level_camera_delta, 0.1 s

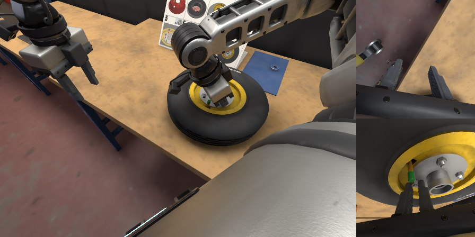R 128 315 296, 50 85 17, -31 0 95, 12. L -234 256 283, 0 100 0, 30 0 95, 50. Base. Head -32 54. Camera 408, 0 81 59, 100 0 0

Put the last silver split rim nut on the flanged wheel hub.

R500503500495500515514 L500500500 B500500500
